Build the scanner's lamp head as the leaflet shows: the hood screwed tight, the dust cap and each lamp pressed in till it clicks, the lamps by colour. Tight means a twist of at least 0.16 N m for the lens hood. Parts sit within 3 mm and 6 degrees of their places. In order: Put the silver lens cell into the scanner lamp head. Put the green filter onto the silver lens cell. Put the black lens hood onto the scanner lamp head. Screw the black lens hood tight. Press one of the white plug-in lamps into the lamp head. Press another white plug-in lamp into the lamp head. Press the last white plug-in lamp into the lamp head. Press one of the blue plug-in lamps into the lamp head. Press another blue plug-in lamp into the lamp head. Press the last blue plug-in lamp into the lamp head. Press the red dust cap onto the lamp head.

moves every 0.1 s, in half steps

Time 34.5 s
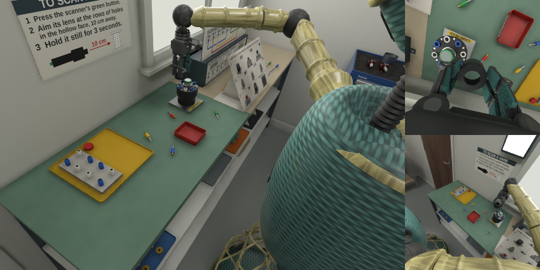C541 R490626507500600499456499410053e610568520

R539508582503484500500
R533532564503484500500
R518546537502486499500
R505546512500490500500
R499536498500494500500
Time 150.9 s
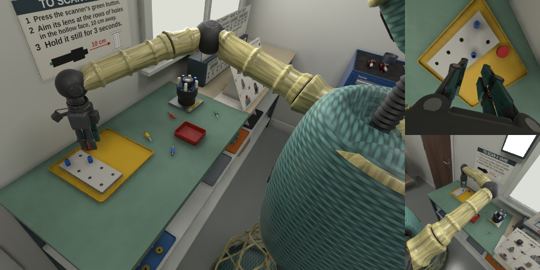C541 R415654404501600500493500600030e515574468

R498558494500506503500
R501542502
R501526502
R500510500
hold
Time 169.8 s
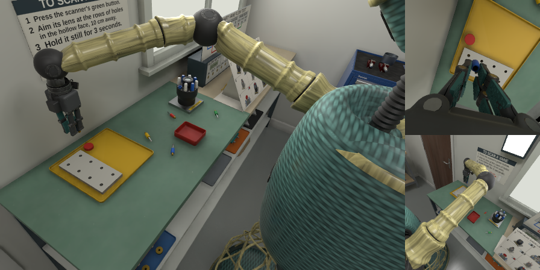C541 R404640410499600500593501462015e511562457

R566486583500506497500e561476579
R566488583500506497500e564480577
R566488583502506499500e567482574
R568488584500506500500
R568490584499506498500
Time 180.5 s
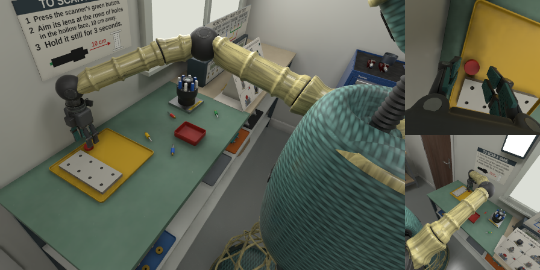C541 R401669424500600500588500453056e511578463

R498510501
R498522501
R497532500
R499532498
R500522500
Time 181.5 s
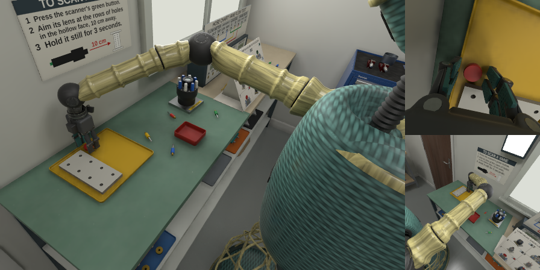C541 R401676424500600500588500453048e509583462

R500500500500500500460
R502502499500500500462
hold
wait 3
R502490499
R502474499
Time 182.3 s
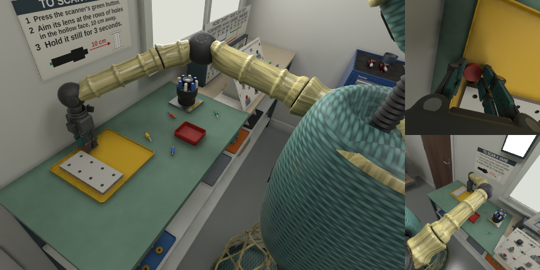C541 R401675424500600500588500453035e510582462

R500450500
R500436500
R503416503
R511406509
R527404527
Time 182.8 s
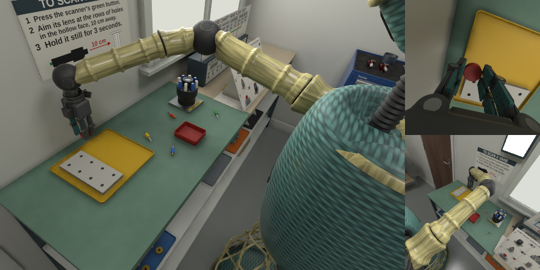C541 R402657425500600500588500453035e513571464

R544416544
R558442561
R569464570
R574476576e574480573
R578482578e580486574
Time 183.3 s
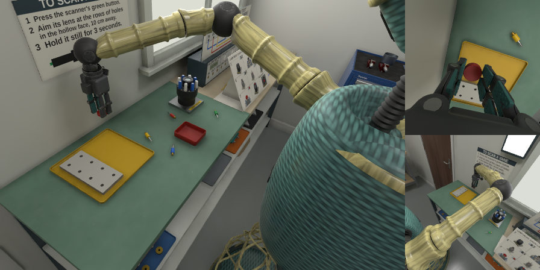C541 R418641441499600500588501453035e530560481

R578484578e578490568
R578484578e581488563
R578484578
R578484578
R577484577
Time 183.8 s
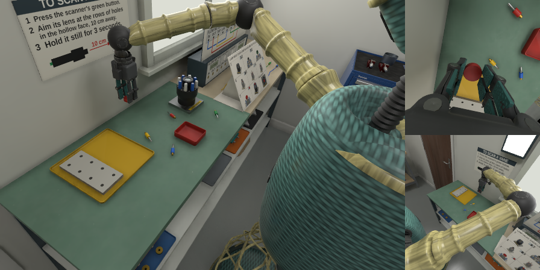C541 R439637463499600500588501453035e552556497

R577484579
R578486578
R578484578e587502542
R577484577e585508539
R575484578e583510535
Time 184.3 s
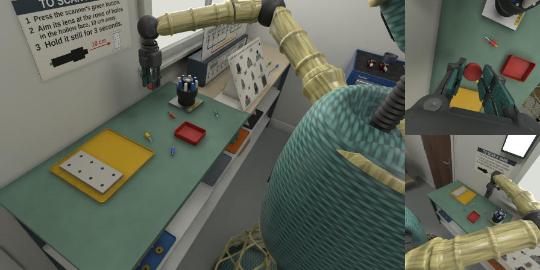C541 R460632484499600500588501453035e577556509

R575484578
R576484575
R577482577
R577482577
R576482575
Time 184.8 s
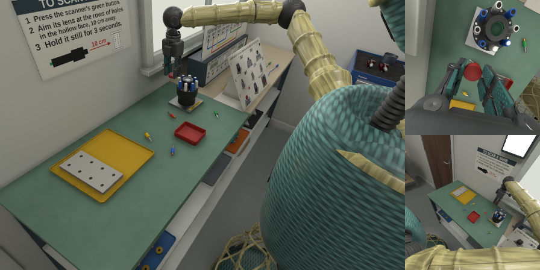C541 R479628503499600500588501453035e601558516

R574488573e578522516
R565506566
R552530553
R531546531
R512548511
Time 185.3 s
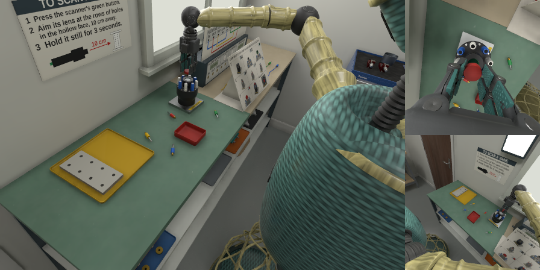C541 R496632521500600500588500453035e617565520

R503536500
R499520498
R500508500
hold
R500500497
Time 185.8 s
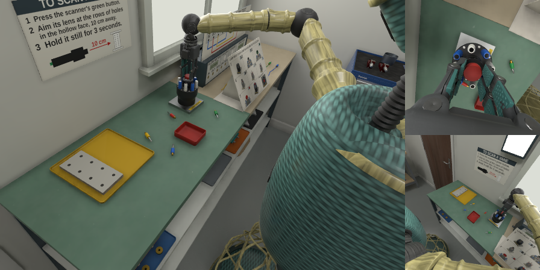C541 R497638522500600500588500453035e617567520

hold
hold
hold
R499498498
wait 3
R499500498
R497502497
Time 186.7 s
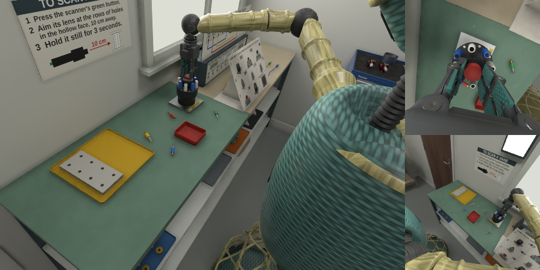C541 R496638522500600500588500453035e616566520

R499504496
R500508497
R499510498
R499510498
R499510496
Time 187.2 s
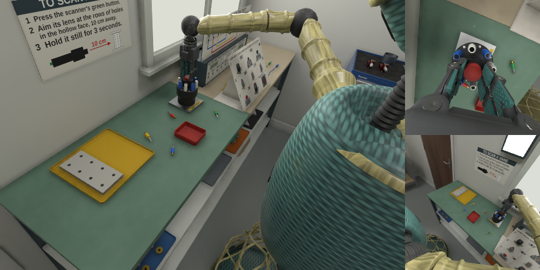C541 R496639522500600500588500453035e616567520

R499516496
hold
R499516496
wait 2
R499510496
R499504496
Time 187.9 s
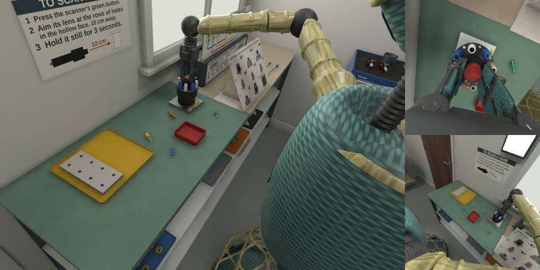C541 R496640522500600501588500453035e616567520

R499500496
R499498496
R499496496
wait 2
R499498496498500501514
hold
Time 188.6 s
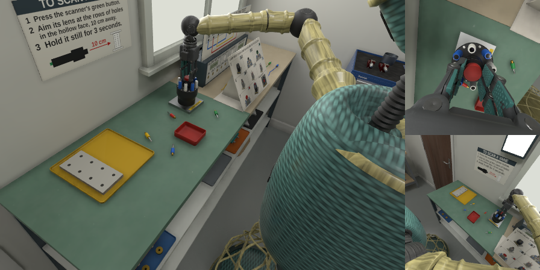C541 R496640522500600500588500453035e616567520

R499498496500500500500
hold
R500500500
hold
hold
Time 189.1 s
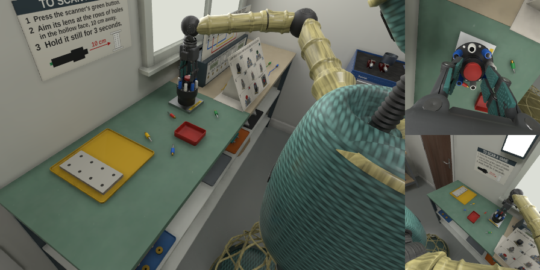C541 R496640522500600500588500453049e616567520

hold
R499482498
R499462498
R502440496e506490498
R505428488500500500531
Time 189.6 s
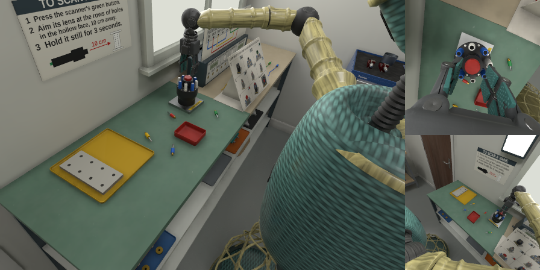C541 R497632521500600500588500453049e617565520

R517422470
R527426451
R537440435
R543458427
R540474433
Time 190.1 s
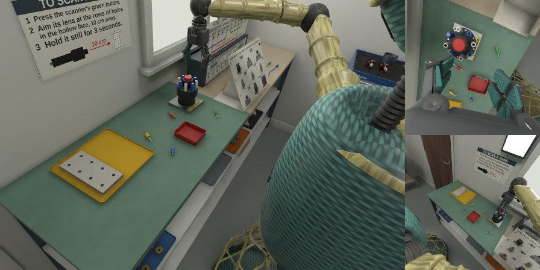C541 R506614506499600500588501453080e625561518

R534482443
R524488457
R517492470
R507496484
hold
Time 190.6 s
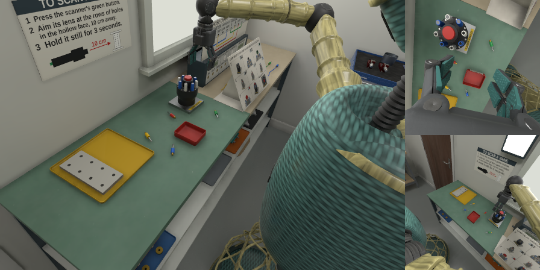C541 R511612498500600500588500453080e629560518

hold
hold
R502500499
hold
hold
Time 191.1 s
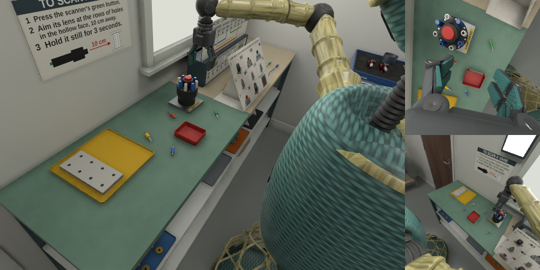C541 R511612498500600500588500453080e629560518

hold
hold
hold
hold
hold
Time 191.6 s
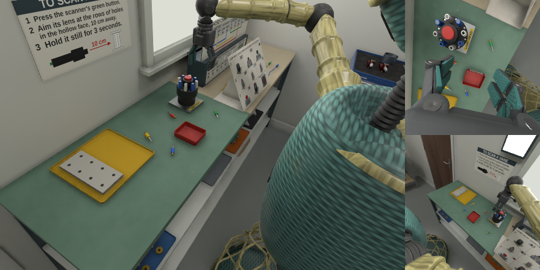C541 R511612498500600500588500453080e629560518

done
